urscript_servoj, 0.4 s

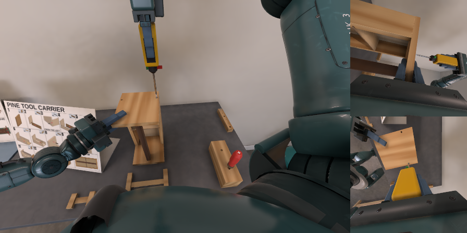R joints 128 25 -106 73 -58 102 -23, 493 -144 473, -1 -1 -100, 94 -34 0, 42. L joints 82 48 -110 118 95 21 -111, 451 -6 292, 41 -91 0, 0 0 100, 15. Torso joints 480. Base. Head -26 45. Camera 103 -36 591, 64 -31 -70, -44 -90 0
servoj([2.2366, 0.4343, -1.8433, 1.2725, -1.0084, 1.7841, -0.4093]) # right
rq_move(158) # right
servoj([1.4378, 0.8385, -1.9186, 2.0553, 1.6623, 0.3737, -1.9369]) # left
rq_move(221) # left
set_torso([0.480])
set_base([0.000, 0.000, 0.0000])
set_head([-0.4502, 0.7813])

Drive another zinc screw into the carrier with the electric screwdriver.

servoj([2.2334, 0.4369, -1.8436, 1.2792, -1.0105, 1.7793, -0.4064]) # right
rq_move(181) # right
servoj([1.4367, 0.8383, -1.9195, 2.0546, 1.6605, 0.3738, -1.9355]) # left
rq_move(255) # left
set_head([-0.4488, 0.7814])
